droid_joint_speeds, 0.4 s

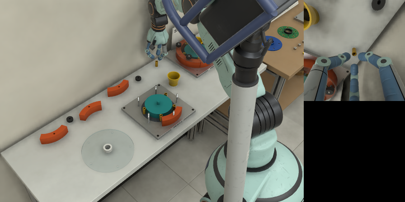R joints 26 46 75 5 51 -20, 542 -274 905, 4 -1 -100, 99 -15 4, 21, tips 0 -18 147, 16 9 147, -16 9 147. Torso joints 288. Base. Camera -211 755 1932, 42 -55 -72, -79 -61 1

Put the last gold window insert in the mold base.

[0.00, 0.04, -0.03, 0.00, -0.01, 0.00, 0.85, 0.000, 0.000, 0.000, 0.000, 0.000, 0.000, 0.000, 0.000, 0.000, 0.000, 0.000, 0.000, 0.000]
